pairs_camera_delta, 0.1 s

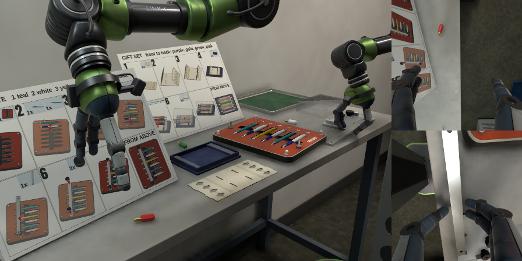R 497 -9 1247, -8 87 48, -72 -39 58, 29, tips 0 -24 144, 12 24 146, -12 22 146. L -148 52 619, 1 94 34, 58 28 -77, 126, tips 0 75 145, 12 -74 147, -12 -74 147. Base. Camera 449, -1 -94 -34

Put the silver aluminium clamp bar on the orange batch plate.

R: position x=-2 y=+3 z=+2 rotation rx=-5.5 ry=+2.4 rz=-5.0 grip=+1 thumb thumb_x=+0 thumb_y=-1 thumb_z=+1 index index_x=+0 index_y=-1 index_z=+0 middle middle_x=+0 middle_y=+1 middle_z=+1 | base forward=+0 left=+0 turn_left=+0.0
